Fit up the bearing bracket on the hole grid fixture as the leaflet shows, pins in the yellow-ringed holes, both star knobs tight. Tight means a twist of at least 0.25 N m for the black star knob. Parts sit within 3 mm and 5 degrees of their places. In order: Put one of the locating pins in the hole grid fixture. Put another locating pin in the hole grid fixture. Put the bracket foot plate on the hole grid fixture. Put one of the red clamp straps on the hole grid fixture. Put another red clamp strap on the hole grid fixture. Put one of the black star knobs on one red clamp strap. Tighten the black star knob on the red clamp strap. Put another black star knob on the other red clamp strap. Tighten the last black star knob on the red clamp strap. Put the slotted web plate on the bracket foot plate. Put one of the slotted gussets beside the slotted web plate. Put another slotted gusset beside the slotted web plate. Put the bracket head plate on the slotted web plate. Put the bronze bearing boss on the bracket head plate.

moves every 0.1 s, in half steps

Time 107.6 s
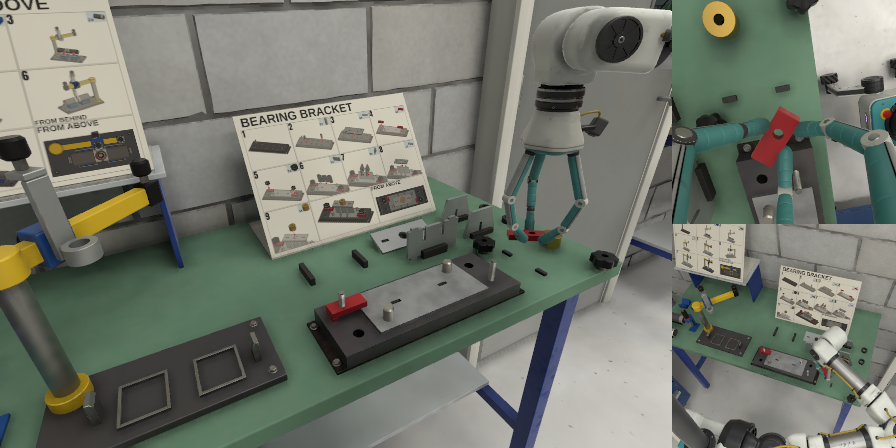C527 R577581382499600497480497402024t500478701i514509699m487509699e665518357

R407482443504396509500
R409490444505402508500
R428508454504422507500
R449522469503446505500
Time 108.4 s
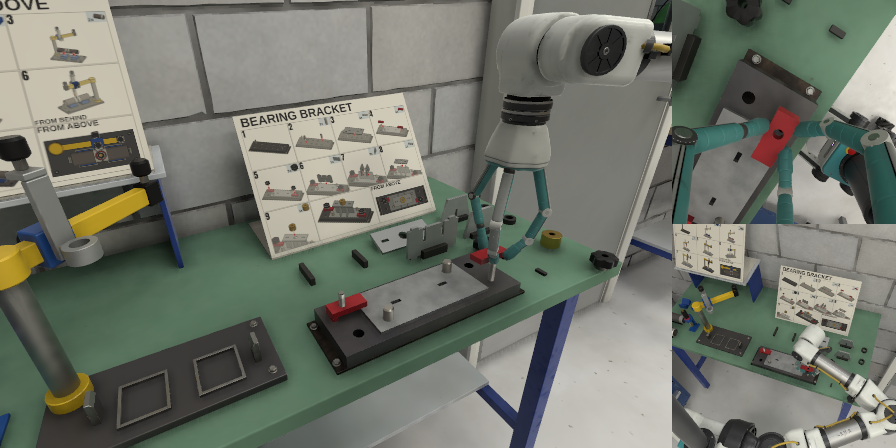C527 R560583372495600498543500410024t500478701i514509699m487509699e654521363

hold
R500498496
R501498490508502502500
R503500486514504503500
R503502486515504502500
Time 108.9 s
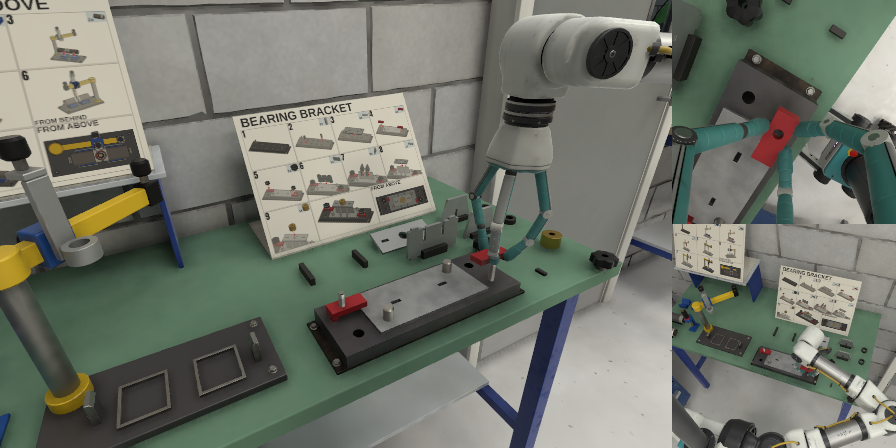C527 R560583372494600501543503410024t500478701i514509699m487509699e654521363

R502504489
R501508494
R501510497
R499512498
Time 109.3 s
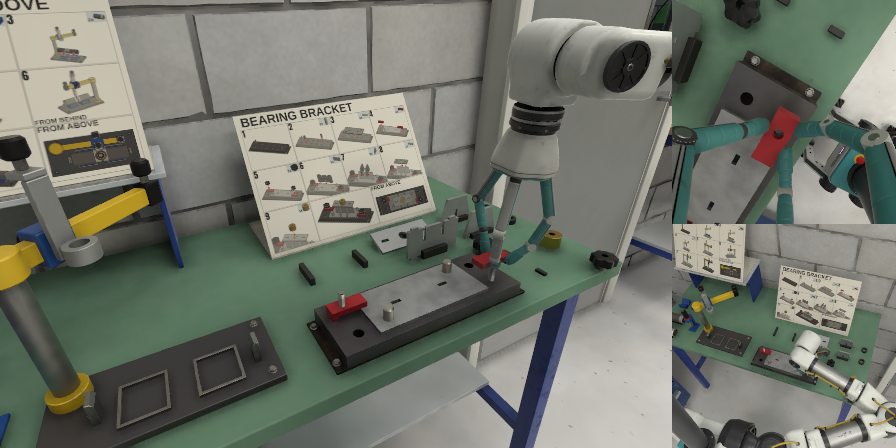C527 R560585371494600505542507409024t500478701i514509699m487509699e655522362

R499512498
R499512498
R499510498
R501510497
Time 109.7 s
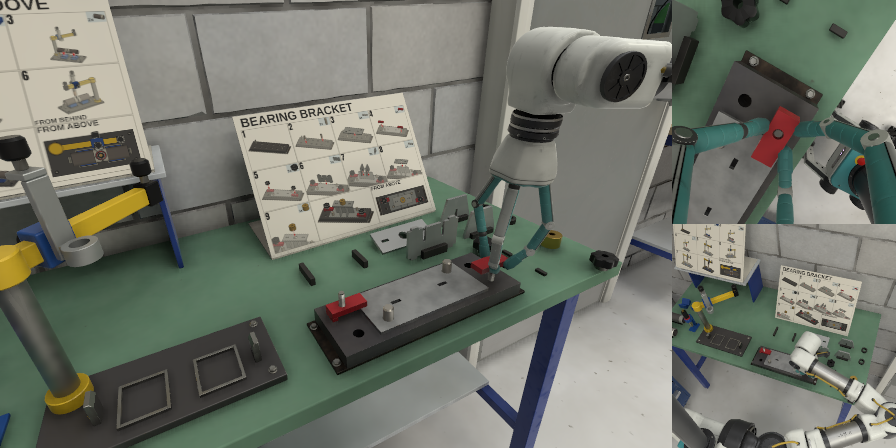C527 R560587371494600505542507409024t500478701i513509699m487509699e655523362

R501512497
R500512496
R500512496
R498512497
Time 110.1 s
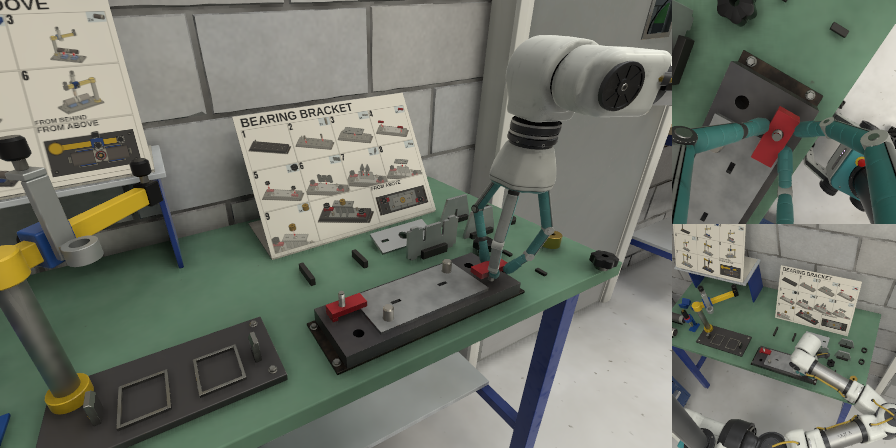C527 R560589371494600505542507409024t500478701i513509699m487509699e656524362

R498512497
R499512498e505502497
R499512498e509500496
R499512498
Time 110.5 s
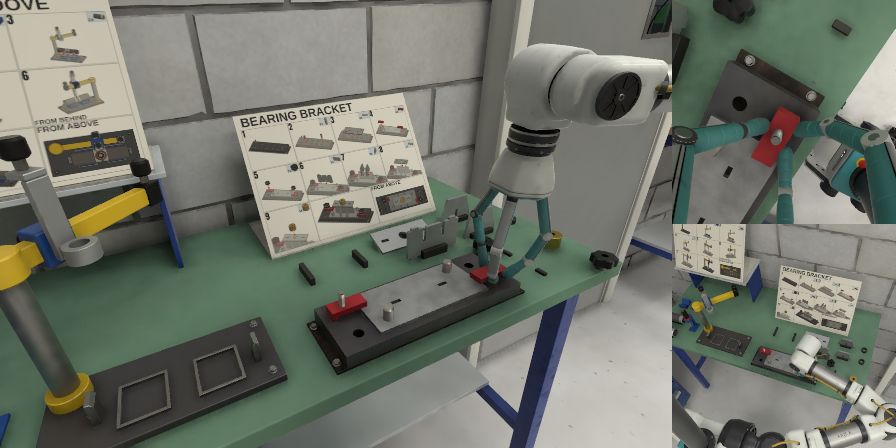C527 R560591371494600505542507409024t500478701i513509699m487509699e656524362

R501510497
hold
hold
R499500498
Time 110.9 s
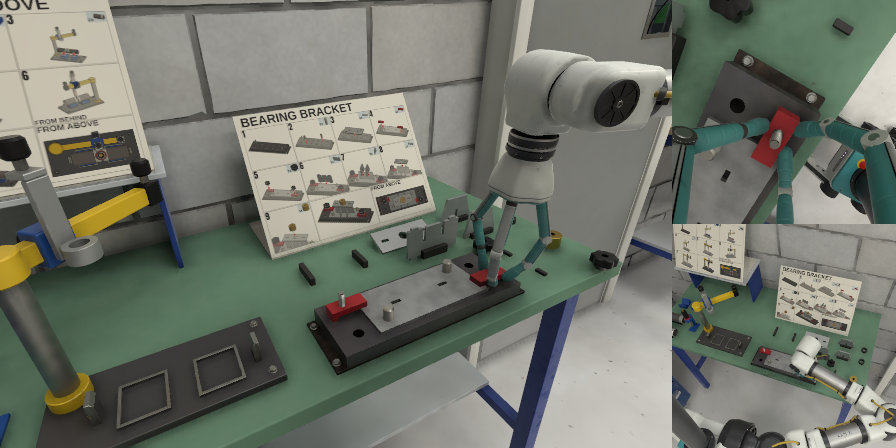C527 R560593371494600505542507409024t500477701i513509699m487509699e656525362

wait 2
Rt500501499i501500500m499500500
Rt500499500i500499500m500499500
Ri501500500m499500500
Rt500499500i502500500m498500500
Rt500499500
Rt500498500i503501500m497501500
Rt500494499i510505500m490504500
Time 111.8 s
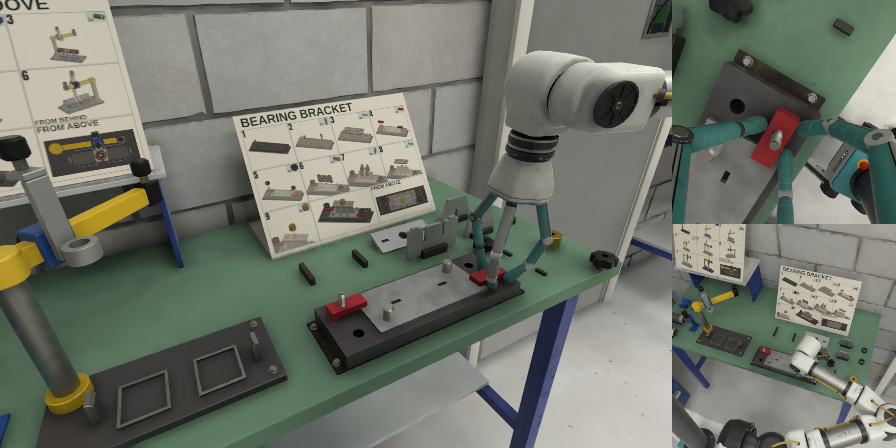C527 R560593371494600505542507409032t500474701i517511699m483511699e656525362

Rt500490499i514507500m486506500
Ri512506500m488506500
Rm489505501
Rm489505502
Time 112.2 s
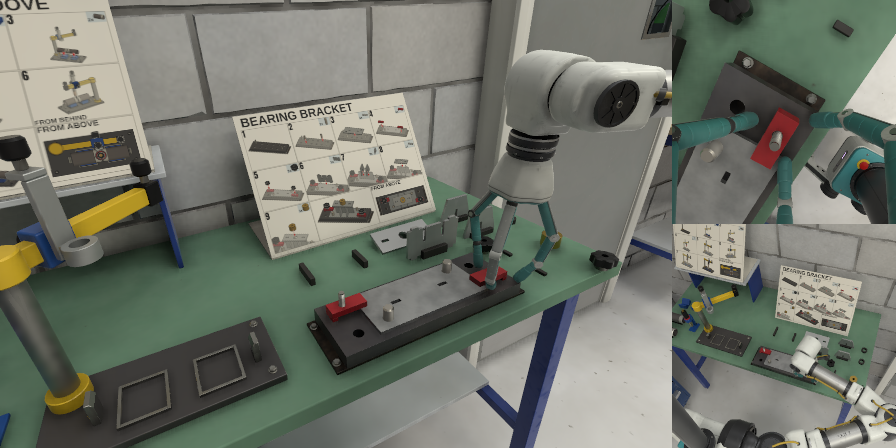C527 R561593372494600505541508409053t500464700i530518699m476515698e656525362

Rm488505502
Rm488505503
Rm492504502
R501488497m499501500
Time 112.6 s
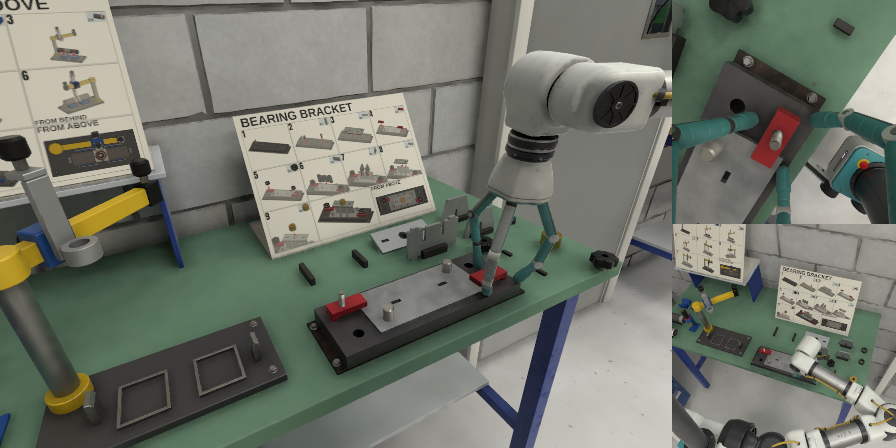C527 R560593371494600505542507409062t500464700i530518699m464520700e656525362

R503466498m504498499
R521448503500500500500
R550444511499500498500m503499500
R584454520498500497500
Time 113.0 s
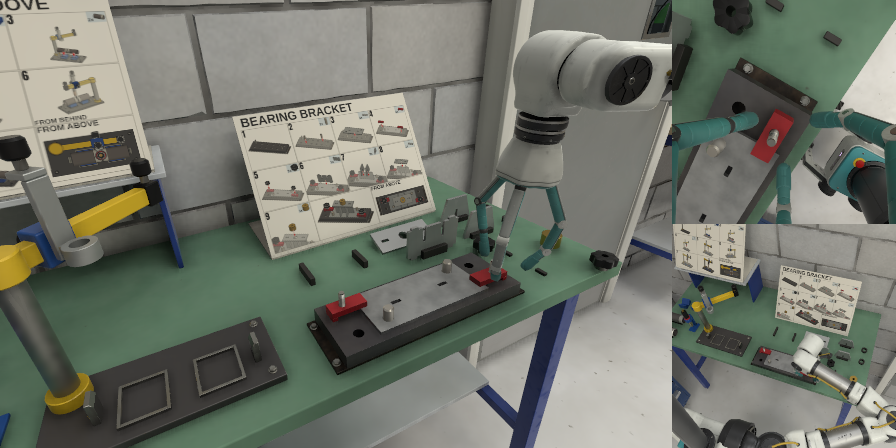C527 R564587372494600505542507409059t500464700i530518699m469518699e658522361

R611470529497500495500m501500500
R629488534495500496500
R636498539495500496500
R639504539497500495500
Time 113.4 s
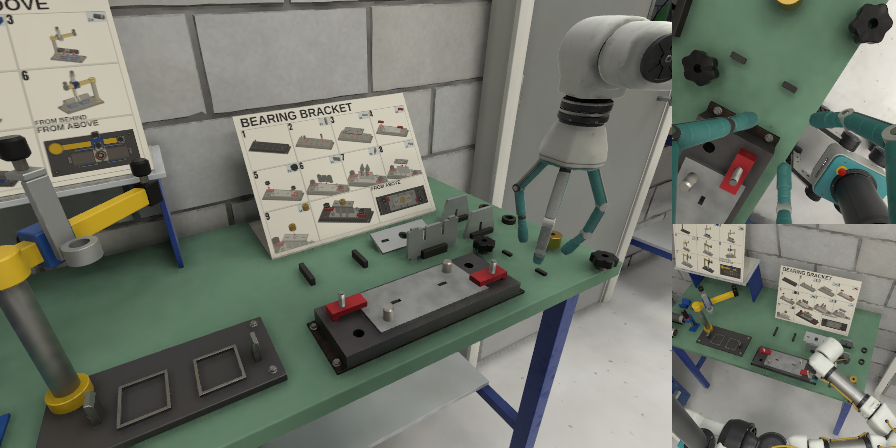C527 R583585378495600503542505409059t500464700i530518699m469518699e672520351

R642506540497500495500
R636510539497500495500
R631514537497500495500
R614518534497500495500
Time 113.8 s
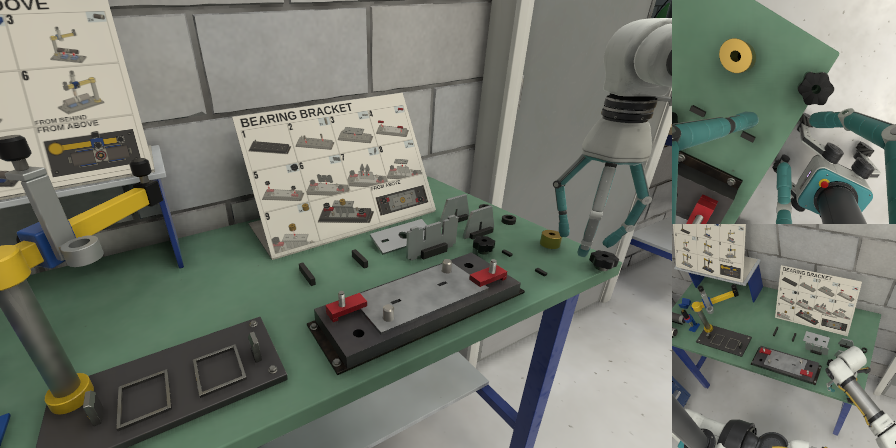C527 R602586383497600501542502409059t500464700i530518699m469518699e684518339

R593526526
R566526517
R538520507
hold
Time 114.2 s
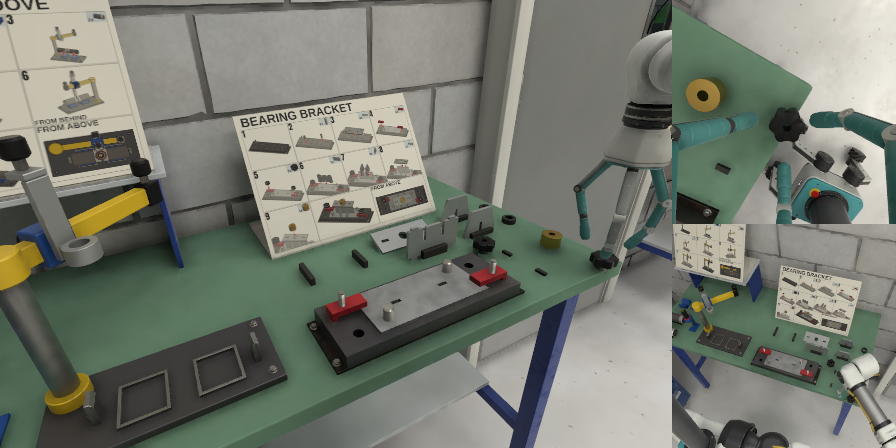C527 R615591387499600500542500409059t500464700i530518699m469518699e689517332

hold
hold
hold
R499514498501502497500
R501528497
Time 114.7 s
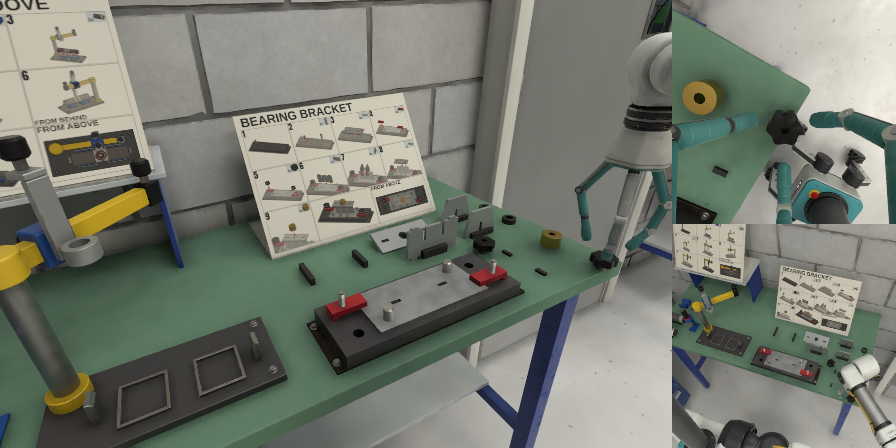C527 R615591387499600500542500409059t500464700i530518699m469518699e689517332

R500538496
R500536496
R500526496
hold
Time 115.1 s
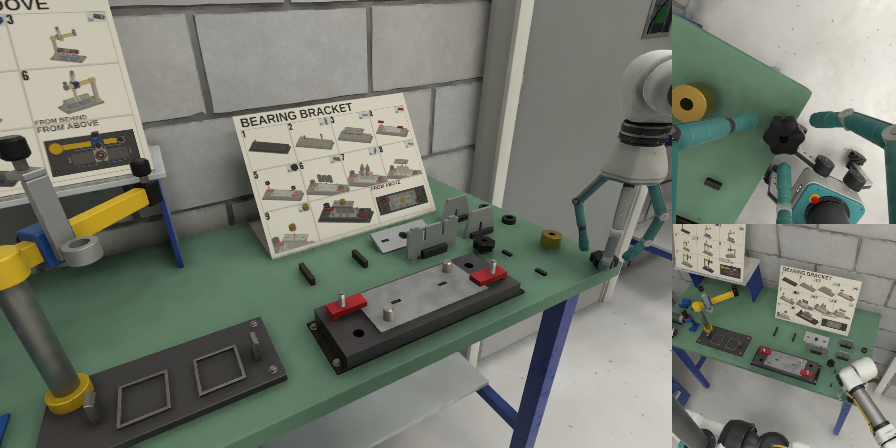C527 R615597387500600500541500409059t500464700i530518699m469518699e689518333

hold
hold
hold
Rt500503500i498498500m502499500
Rt500509500i493496500m507496500
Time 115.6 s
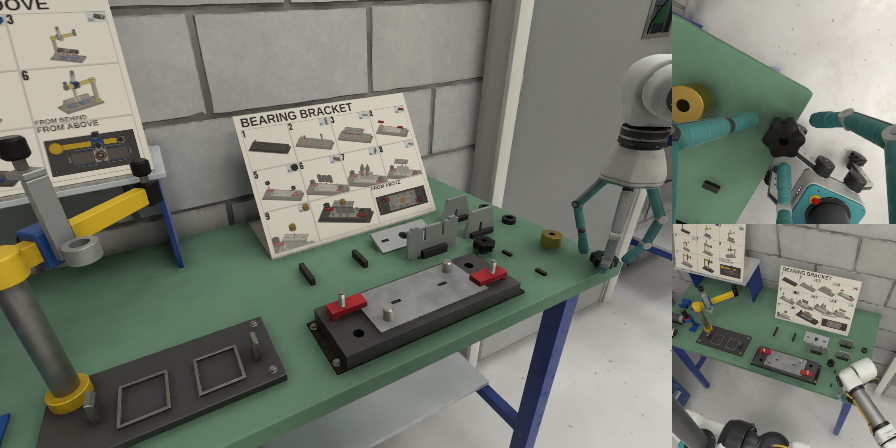C527 R615598387500600500541500409058t500465700i530518699m469518699e689518332

Rt500513500i490494500m510494500
Rt500513500i490494500m510494500
Rt500506500i491495500m509494500
Rt500503499i497498499m503498499
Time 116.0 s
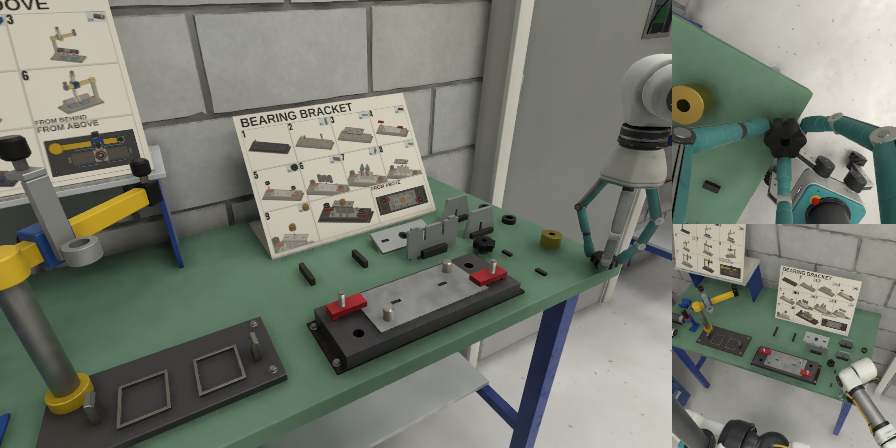C527 R615598387500600500541500409037t500477700i522513700m478513700e689518332

Rt500507497i492495497m508495497
Rt500512496i487493495m514493495
Ri486492495m515492495
hold
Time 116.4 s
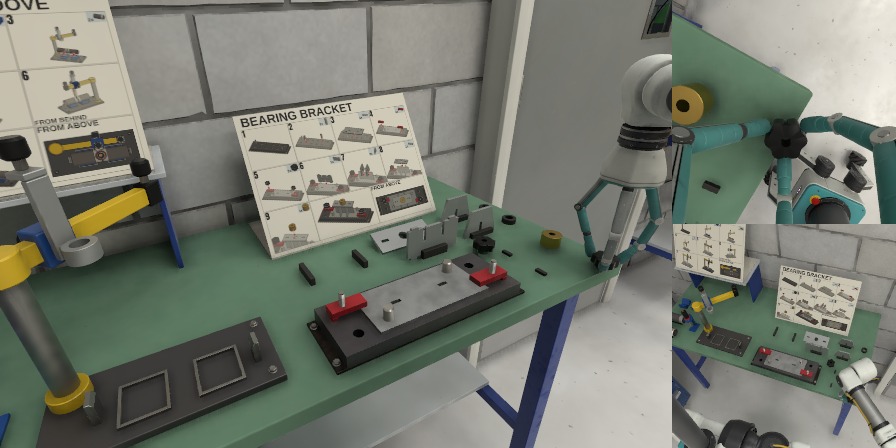C527 R615598387500600500541500409035t500478699i521512699m478513700e689518332

hold
R499476498
R495452496500496500500
R479428492500488500500
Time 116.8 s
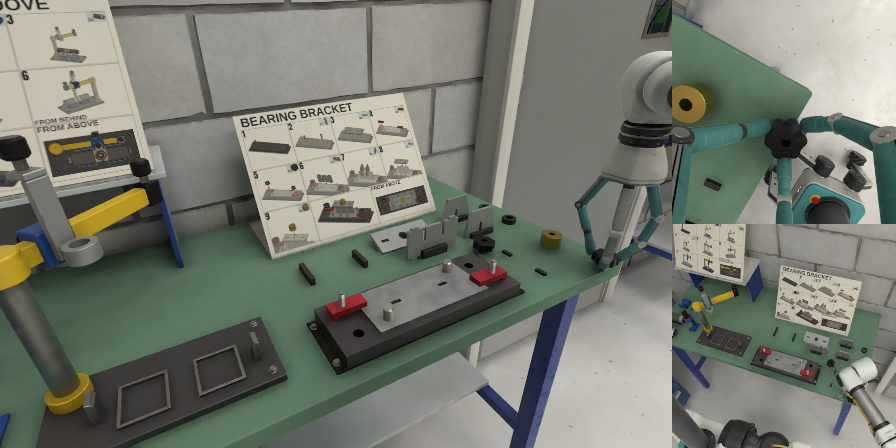C527 R615596387500600500541500409035t500478699i521512699m478513700e689518332

R455416486500480500500
R423420480500474500500e466492548
R396432474500470500500e448496564
R377448467500466500500
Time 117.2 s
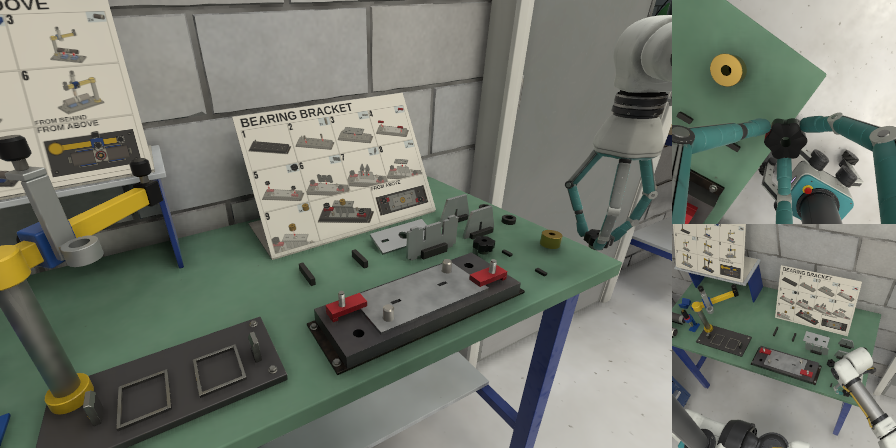C527 R606584385500600500551500414035t500478699i521512699m478513700e685517338

R368460464500464500500t500510497i485493495
R363466464500464500500
R360470464500466500500
R359472462500466500500
